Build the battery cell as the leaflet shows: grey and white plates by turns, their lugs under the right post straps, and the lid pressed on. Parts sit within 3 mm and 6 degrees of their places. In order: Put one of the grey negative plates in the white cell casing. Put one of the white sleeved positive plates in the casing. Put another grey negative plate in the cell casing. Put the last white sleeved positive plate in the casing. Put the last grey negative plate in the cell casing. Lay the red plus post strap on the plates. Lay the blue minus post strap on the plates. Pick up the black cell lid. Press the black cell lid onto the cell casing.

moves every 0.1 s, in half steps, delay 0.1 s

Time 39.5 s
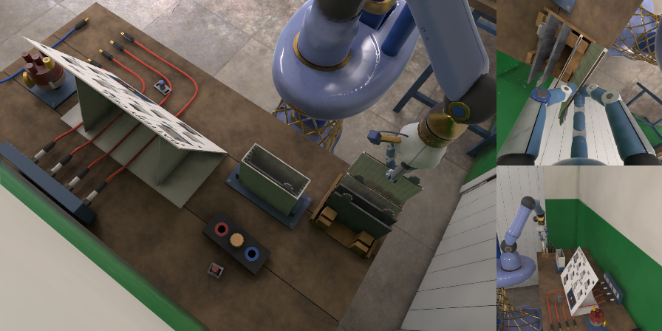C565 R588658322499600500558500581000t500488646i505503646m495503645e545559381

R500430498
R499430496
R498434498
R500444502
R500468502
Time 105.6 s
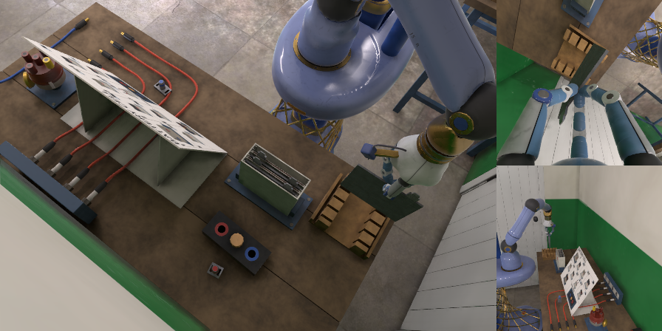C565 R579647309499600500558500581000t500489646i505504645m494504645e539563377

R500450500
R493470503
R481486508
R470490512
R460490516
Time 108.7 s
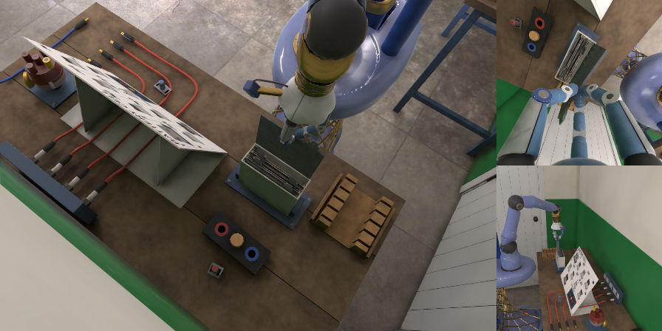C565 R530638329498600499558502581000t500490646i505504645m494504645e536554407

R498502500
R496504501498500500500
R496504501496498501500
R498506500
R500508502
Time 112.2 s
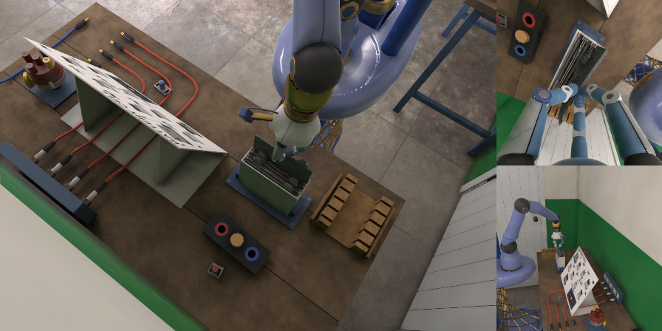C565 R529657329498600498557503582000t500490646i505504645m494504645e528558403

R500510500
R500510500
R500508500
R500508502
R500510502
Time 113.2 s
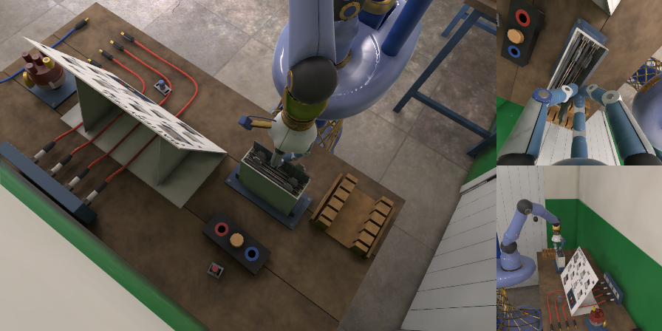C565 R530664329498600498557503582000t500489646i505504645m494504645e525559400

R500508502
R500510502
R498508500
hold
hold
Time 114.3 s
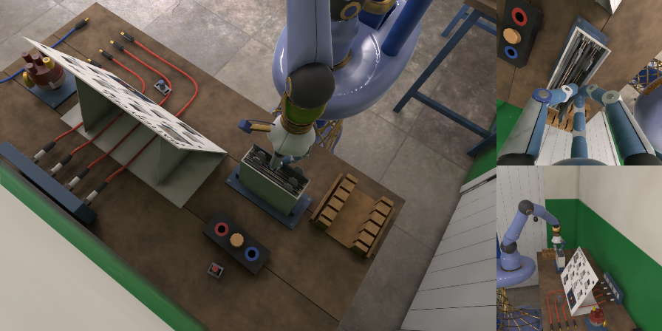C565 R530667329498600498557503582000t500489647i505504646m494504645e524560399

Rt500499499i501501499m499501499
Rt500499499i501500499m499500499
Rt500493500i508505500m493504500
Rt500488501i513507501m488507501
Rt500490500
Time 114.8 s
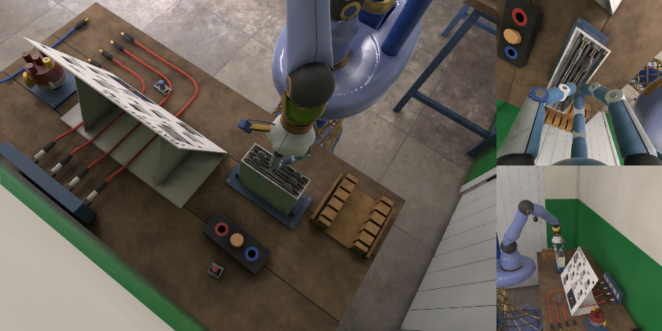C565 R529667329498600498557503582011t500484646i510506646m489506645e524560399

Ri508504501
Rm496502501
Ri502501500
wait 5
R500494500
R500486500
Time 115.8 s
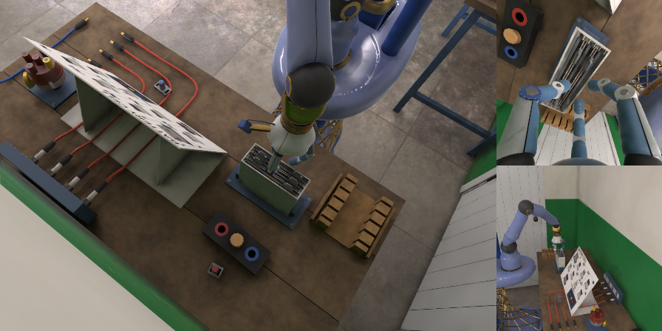C565 R529667329498600498557503582032t500476646i520512647m480512647e524560399

R500478502
R500468502
R500472500
R500486500
hold
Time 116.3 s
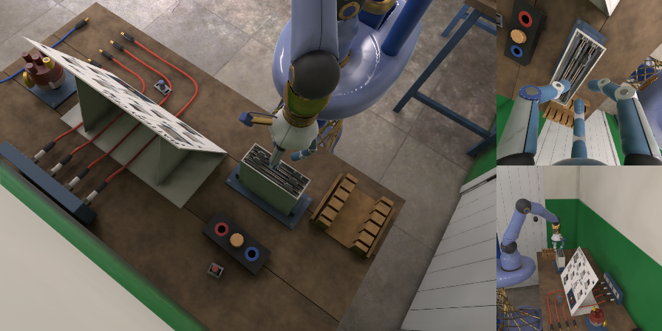C565 R530661329498600497558503582032t500476646i520512647m479512647e527558401

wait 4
R500500500
hold
hold
R494498491502502498500
R488494480502504498500
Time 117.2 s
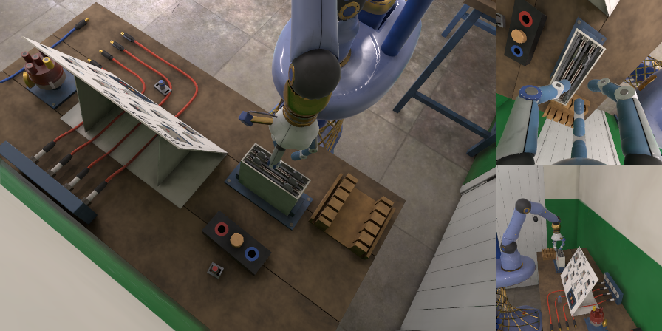C565 R530660329498600498558503582032t500476646i520512647m479512647e527558401

R479492467504506499500
R474492458504506499500
R463498446502506500500
R458504439500506500500
R457508437500506502500
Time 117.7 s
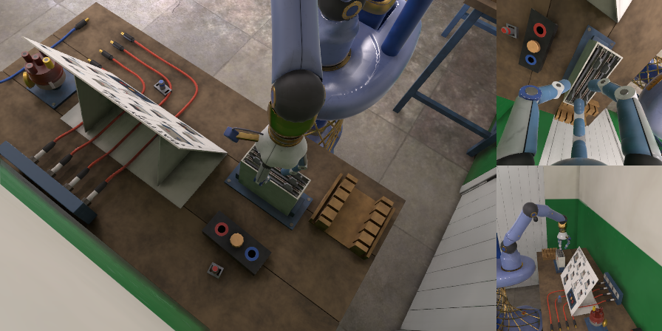C565 R522659318500600501562500579032t500476646i520512647m479512647e520564394

R459512437500506502500
R462520438498506500500
R462526438498506500500
R462528438498506502500
R462530438498506502500
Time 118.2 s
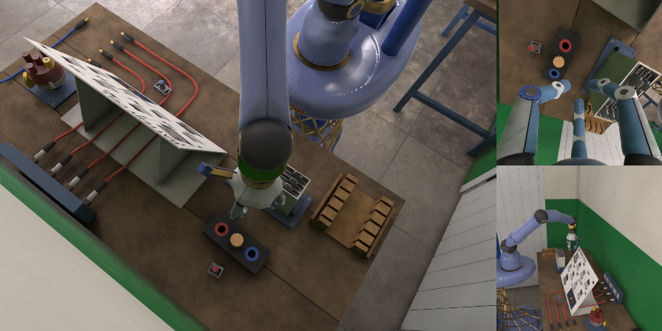C565 R512664301500600502566499575032t500476646i520512647m479512647e513576380

R463530438
R463530438496504501500
R466534439496506503500
R465542446498506502500
R468548449498504500500
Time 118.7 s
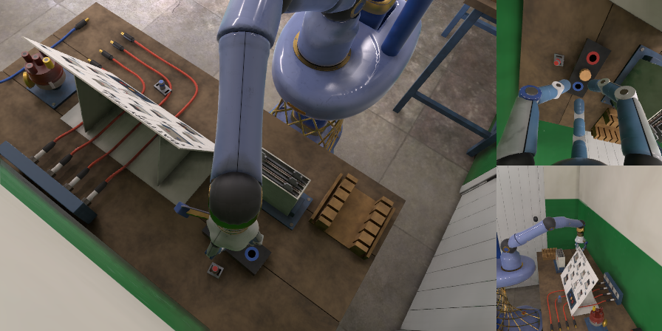C565 R502673285500600502570499572032t500476646i520512647m479512647e511591365

R470552453498504500500
R476550462498504502500
R483546473
R489536484
R492526491
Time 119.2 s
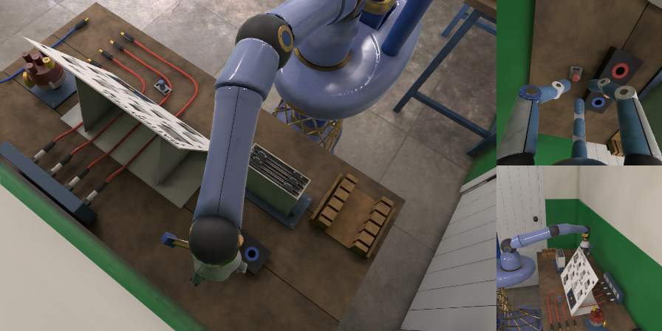C565 R496686276500600502572499570032t500476646i520512647m479512647e513608353

R497514494
hold
hold
hold
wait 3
R500502500
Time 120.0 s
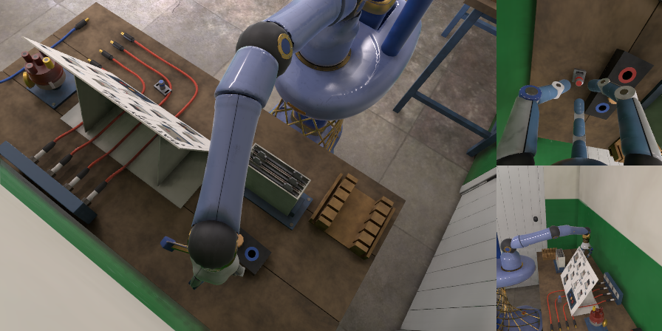C565 R495689275499600501572500570032t500476646i520512647m479512647e513611352

R500506500
R500510500
R500512500
R500512500
R500512500
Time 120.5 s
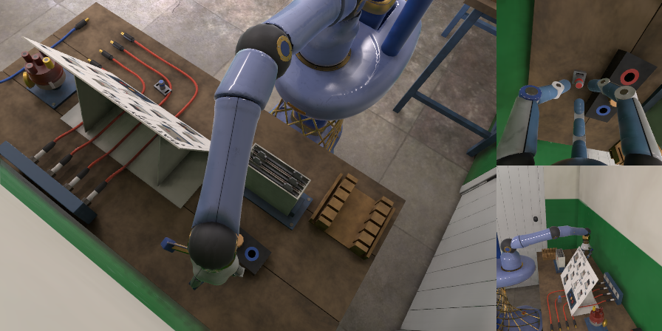C565 R495691275499600501572500570032t500476646i520512647m479512647e513612352

R500512500
R500512500
R500510500
R500510500
R500510500
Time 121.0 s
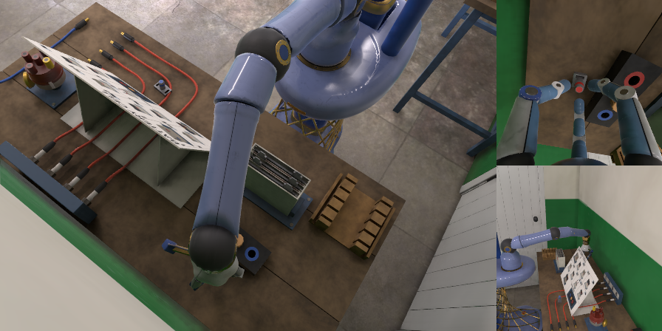C565 R495694274499600501572500570032t500476646i520512647m479512647e513614351

R500510500
R500510502
R500510502
R500508500
hold
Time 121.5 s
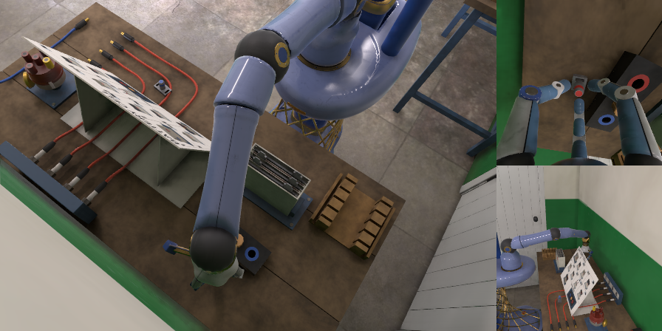C565 R495697275499600501572500570032t500476646i520512647m479512647e513615351

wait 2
Rt500503500i497498500m504498500
Rt500504500i496497500m505497500
Rt500504500
Rt500504501i496497500m505497500
Rt500504501i496498500m505497500
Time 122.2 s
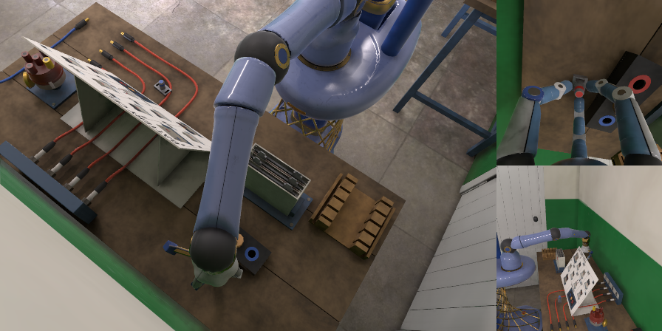C565 R495697274499600501572500570024t500479646i517510647m483509647e513615351

Rt500505500i496498500m505497500
Rt500506500i495498500m505497500
Rt500506500i495498500m505497500
Rt500502499i498499499m503499498
Rt500507495i491494494m511494493
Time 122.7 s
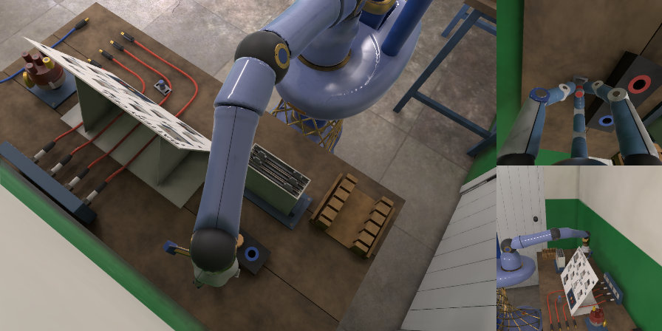C565 R495697274499600501572500570013t500485648i513508647m489506648e513615351

Rt500513492i483490489m518490488
Rt500516491i480488487m520488486
hold
hold
Rm519489487
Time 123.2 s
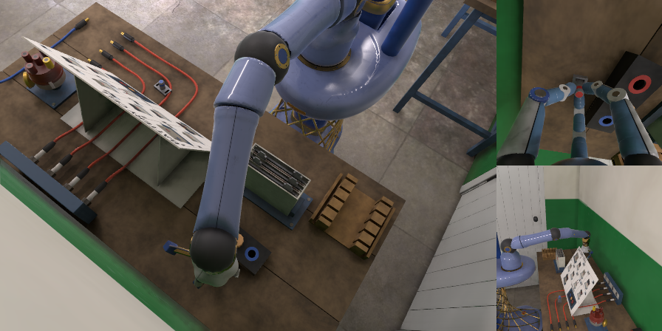C565 R495697274499600501572500570010t500486646i512507646m490505646e513616351

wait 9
R500494500
R500488500
R500480500
R500476500500502500500
R500472502500504500500
R503472506500508500500
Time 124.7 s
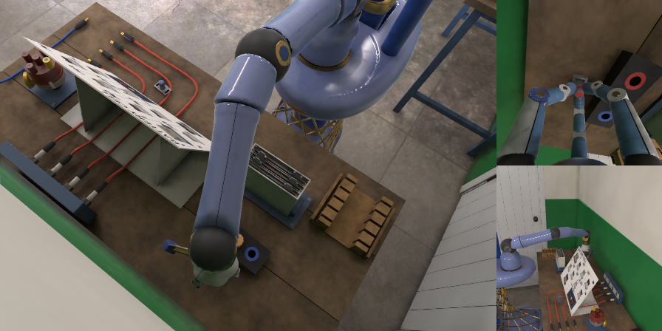C565 R495694274499600501572500569010t500486646i512507646m490505646e513614351

R506466511500512500500e491474516
R507460515500516500500
R509460517500524500500
R512462520500530500500
R514464522500532498500
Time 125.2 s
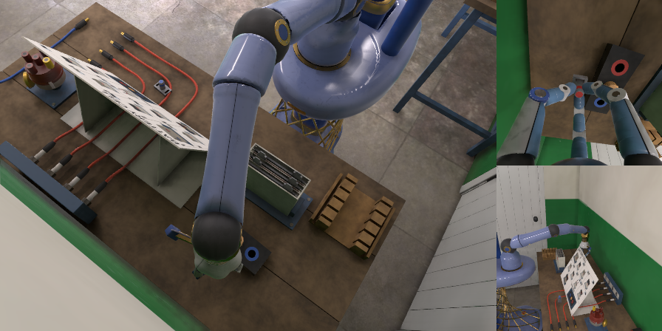C565 R496685277499600501581501559010t500486646i512507646m490505646e512606355

R513464524500532498500
R510464522502532500500
R510464522502530500500
R512464522502530498500
R511466524500532500500
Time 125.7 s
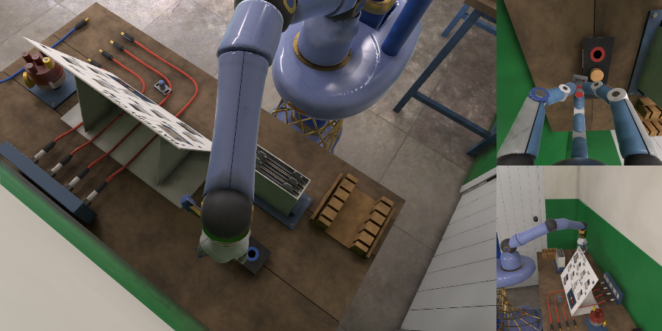C565 R500676283499600501594500533010t500486646i512507646m490505646e512595361

R513466524500532500500
R515464524502530500500
R515464524502532498500i481488487m518489488
R513468524500532498500
R512474530500532500500
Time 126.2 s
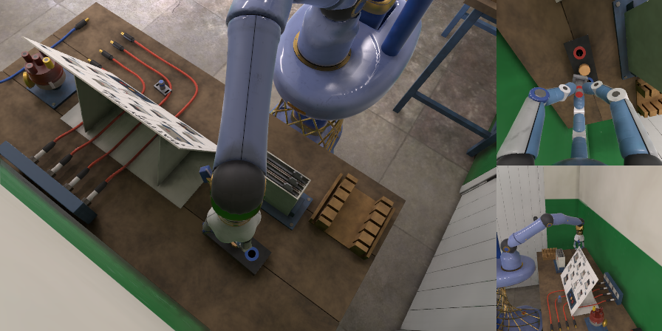C565 R503667289500600501600500504010t500486646i512507646m490505646e515585367

R513478534502530500500
R511478537502530500500
R511478537500532500500
R513478536500532500500
R513478536502532498500
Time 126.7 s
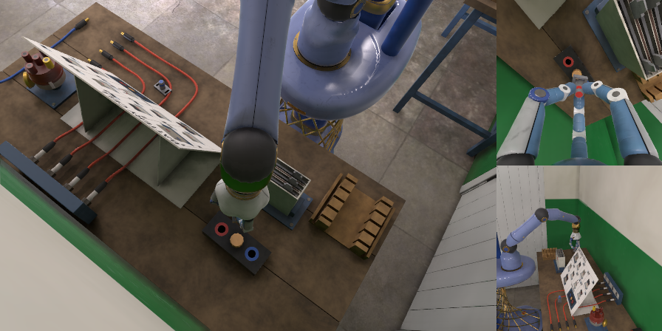C565 R506661297500600501597500475010t500486646i512507646m490505646e518575375

R513480534502532498500
R513480534502530500500
R511480537502530500500
R510482539500532500500
R513488546500532500500
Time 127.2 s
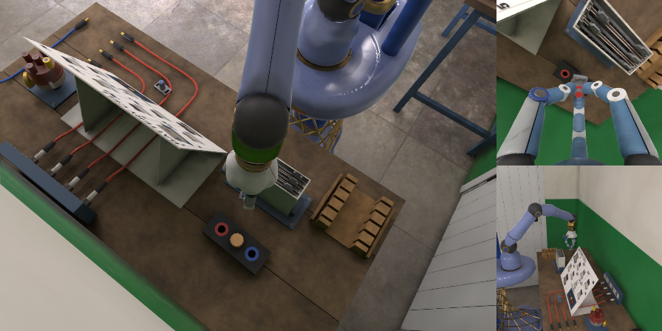C565 R510655307501600501585500448010t500486646i512507646m490505646e524566383

R517494556502530500500
R518498560502532500500
R516500560502532498500
R517502556502526498500
R517504548502520500500
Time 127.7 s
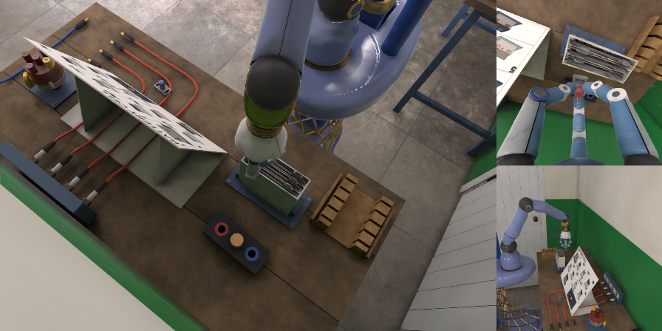C565 R514654321501600501566500425010t500486646i512507646m490505646e533558393

R515504536500514500500
R511504526500508500500
R505502513502504500500
Ri482487487
hold
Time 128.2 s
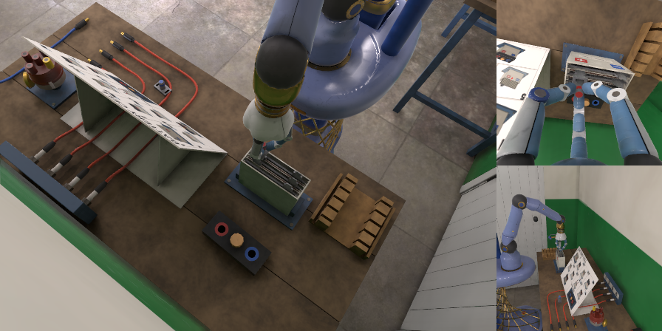C565 R517656330501600501557500418010t500486646i512507646m490505646e539554399

hold
hold
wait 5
R498502500
R498506500
R500508500
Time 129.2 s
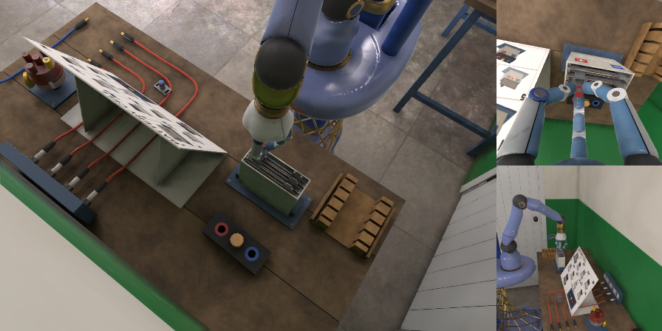C565 R517656330501600501557500418010t500486646i512506646m490505646e539554398

R500506500
R500504500
R500504500
R500506498
R500506498
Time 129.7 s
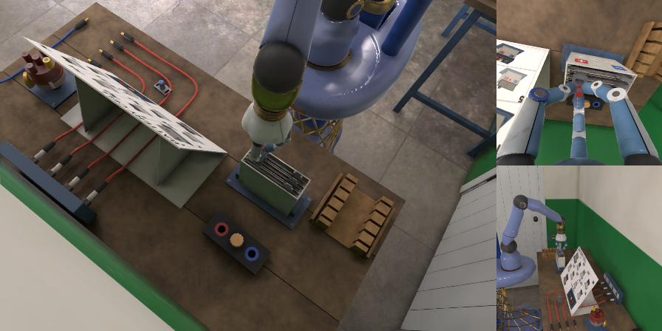C565 R517658330501600501557500418010t500486646i512506646m490505646e538555398

R498506500
R500506502
R500504502
R500504500
R500506500
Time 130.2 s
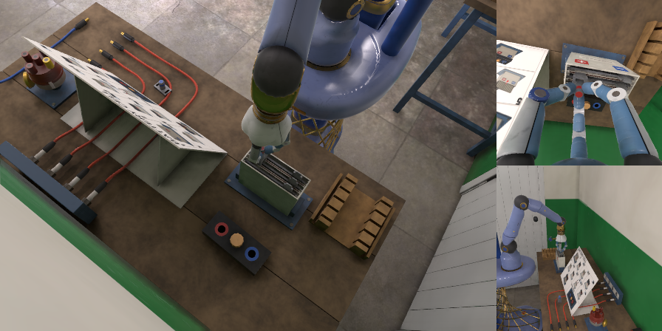C565 R516660330501600501557500418010t500486646i512506646m490505646e537555397

R500508500
R498506500
R498504500
R500498500
hold
hold
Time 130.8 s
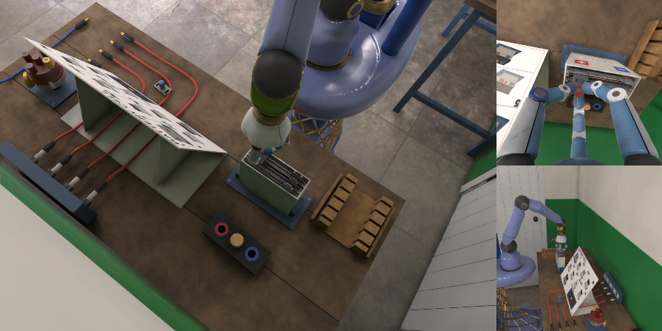C565 R516661330501600501557500418010t500486646i512506646m490505646e536556396

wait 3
R500500500t500511495i487491492m512493493
Rt500503499i497498499m503498499
Rt500499500i501500500m499500500
Rt500499500i501501500m499501500
Rt500498499i501501499m498501499
Rt500498499i502501499
Rt500493500i506503500m492505500
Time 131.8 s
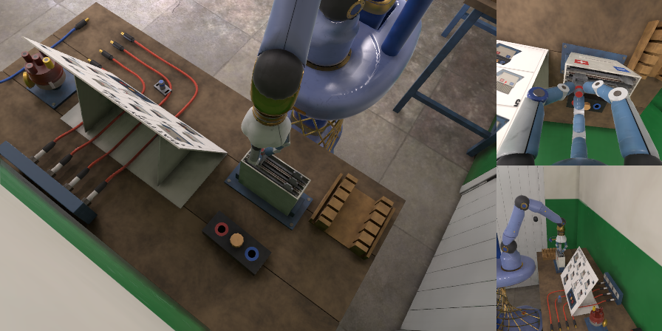C565 R516661329501600501557500418014t500484647i514508646m488506646e536556396

Rt500492500i507504500m491505500
Rt500495501i505503501
hold
hold
hold
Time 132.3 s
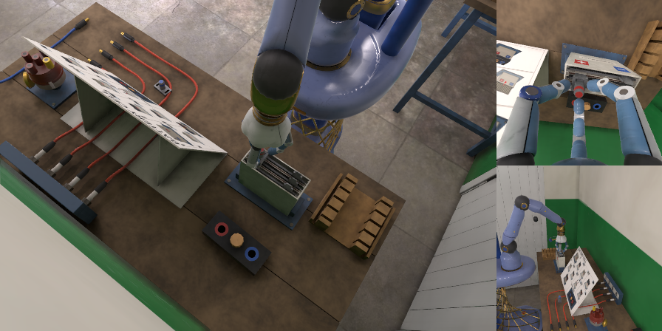C565 R516661329501600501557500418031t500476647i520511647m480511646e536556396

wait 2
R500496500
R500486500
R500472502
R500460502
R500458500
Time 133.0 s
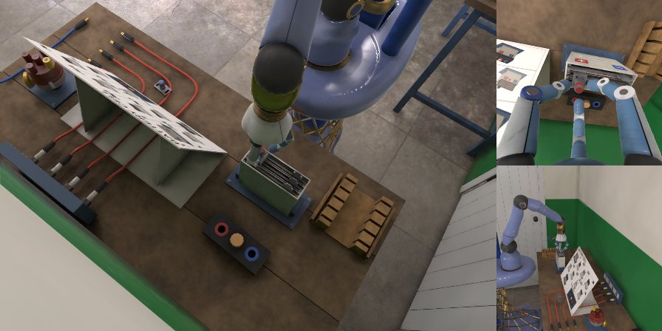C565 R517657330501600501557500418032t500476647i521511647m479512646e538555397

R500474498
hold
hold
R498498513
R497494525
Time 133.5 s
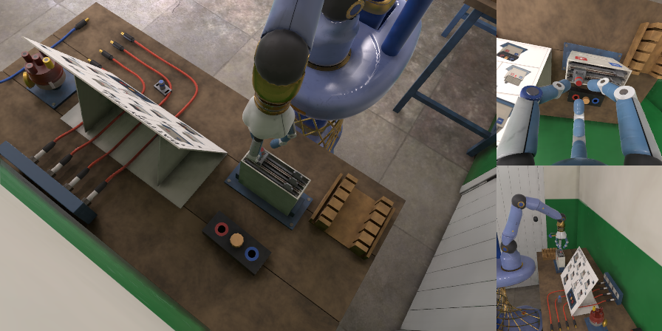C565 R516652330501600501557500418032t500476647i521511647m479512646e540554399

R495488540
R493488550500498500500
R486496562
R476504568500498500500
R469510569500496500500
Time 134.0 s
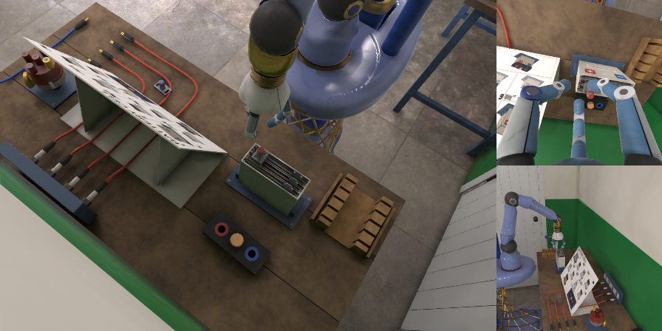C565 R514651342501600500557500418032t500476647i521511647m479512646e548551406

R467514570
R464514568502496502500
R462512566
R457518561502496500500
R449524555
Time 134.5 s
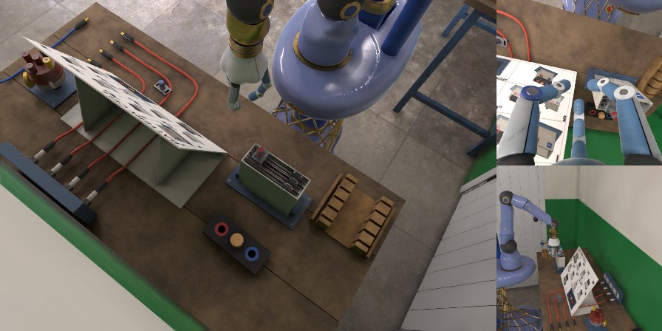C565 R505654361501600500560500420032t500476647i521511647m479512646e554550411

R444528549500496500500
R444530548500496502500
R446530547
R446528547502496502500
R446526547
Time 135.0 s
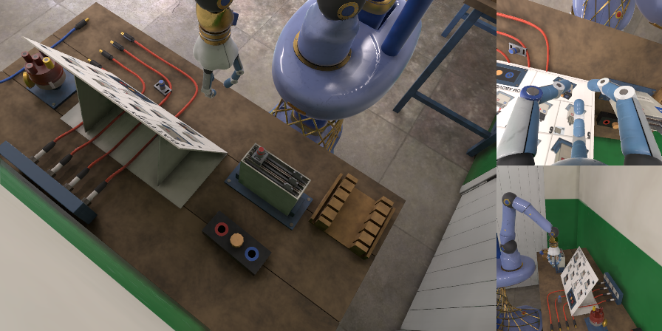C565 R490662374501600501563500422032t500476647i521511647m479512646e545551411

R448526545500496502500
R447528543500496502500
R445530541500496502500
R444532537500496502500
R441532534500496502500
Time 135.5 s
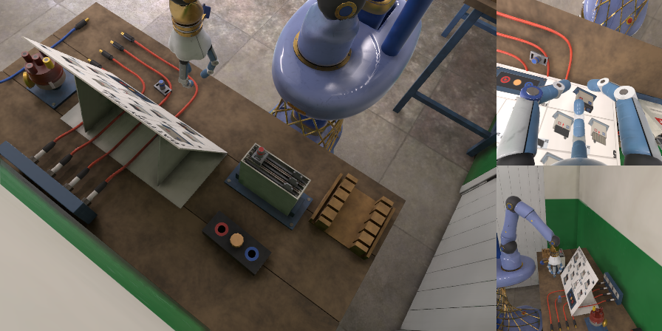C565 R476670386501600501566500425032t500476647i521511647m479512646e533554413

R441534534500496500500e442526515
R441534534500496500500
R442534536500496502500
R444536535
R452538528500498502500
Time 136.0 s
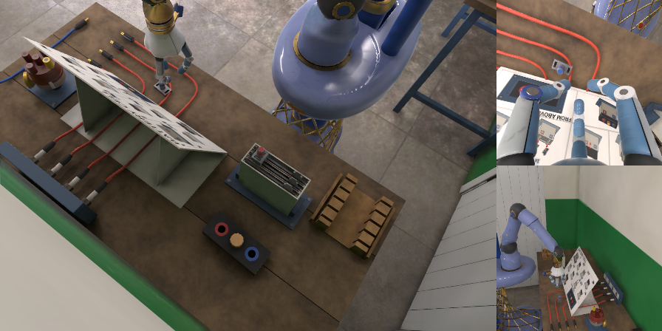C565 R460679395501600501569500427032t500476647i521511647m479512646e517561417

R461538520
R474532511
R483524505
R492512502
R498504500
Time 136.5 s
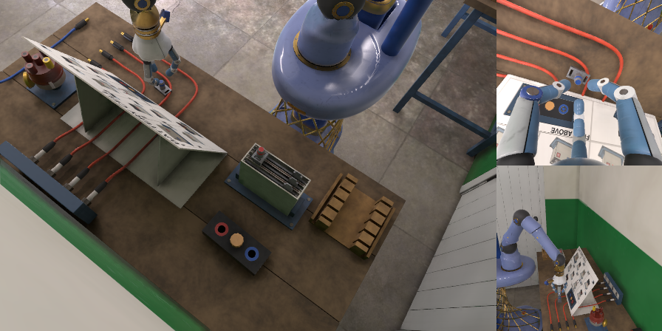C565 R452688399501600501569500428032t500476647i521511647m479512646e508568418

hold
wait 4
R500502500
R498506500
R498510500
R498512500
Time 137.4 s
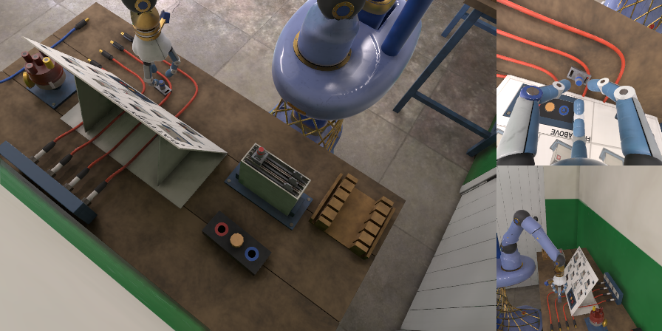C565 R452688399501600501569500428032t500476647i521511647m479512646e507569418

R500512502
R500512502
R500512500
R500512500
R500510500
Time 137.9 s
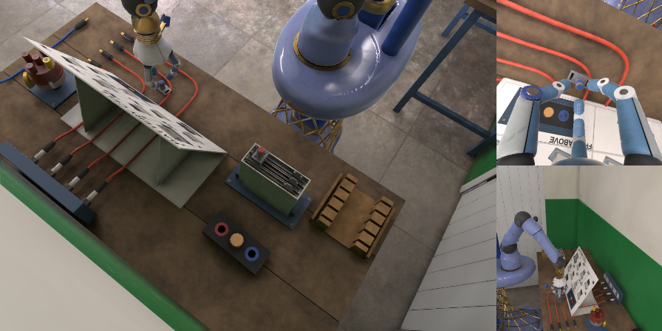C565 R452692399501600501569500428032t500476647i521511647m479512646e505571418

R500510500
R500512500
R500512500
R502512500
R502510500
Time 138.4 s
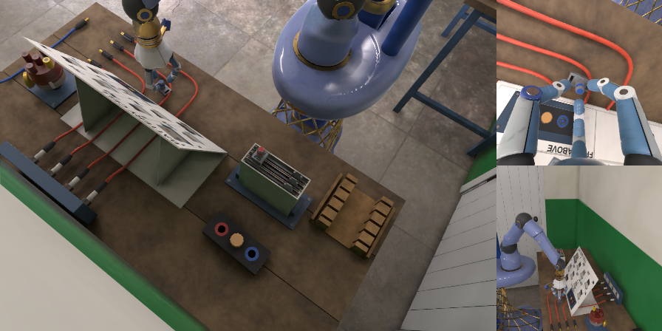C565 R452695399501600501569500428032t500476647i521511647m479512646e503572418

R500512500
R500510500
hold
hold
hold
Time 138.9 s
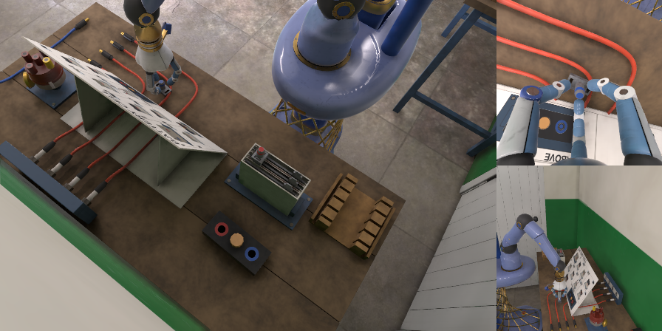C565 R452697399501600501569500428032t500476647i521511647m479512646e502574418

Rt500506500i495498500m503499501
hold
Rt500506500i495498500m504498501
Rt500506500i495497500m505497500
Rt500506500i495497500m505497500
Rt500506500i495497500m506497500
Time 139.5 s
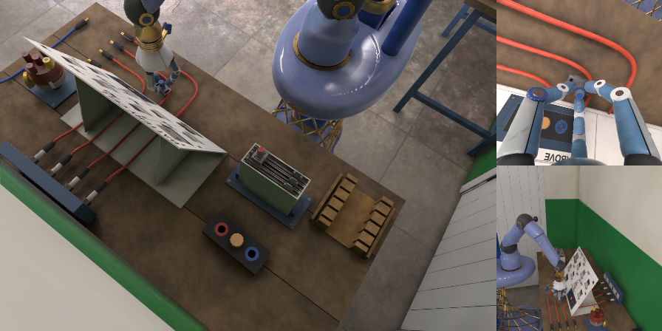C565 R452697399501600501569500428020t500483647i515509647m483510647e502573418

Rt500501500i495497500m505497500
Rt500500499i500499499m506497499
Rt500506497i494496496m506497496
Rt500513494i486492492m513493492
Rt500515493i483491490m514492491
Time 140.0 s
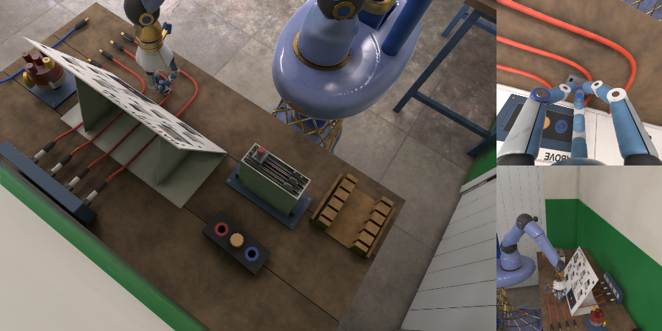C565 R452697399501600501569500428013t500486647i513507647m488507648e502573418

Rt500513494
Rm514491491
hold
Ri485490491
hold
hold
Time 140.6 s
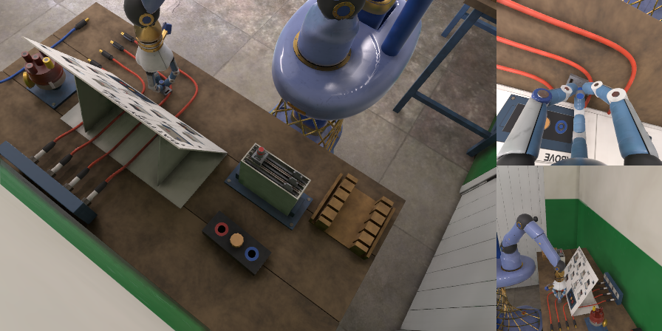C565 R452698399501600501569500428010t500488647i512507647m488507647e502574418

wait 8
R500498500
R500494500
R500490500
R500482502
R502474502
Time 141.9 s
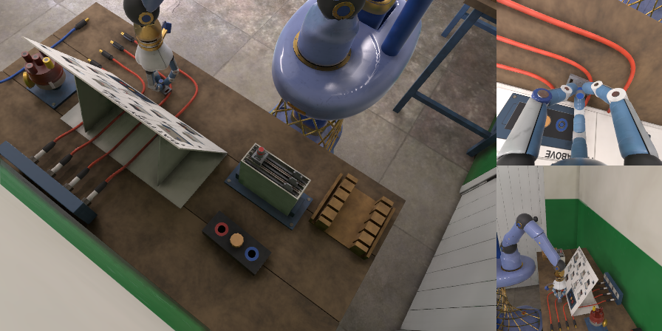C565 R452696399501600501569500428010t500488647i512507647m488507647e502573418

R504468499500502500500
R507468497500504500500t500514493i482490489m516490490
R513462493500508500500t500515492i480489488m517489489
R524452489500512500500t500517491i479487486m519488487
R541450480500518500500
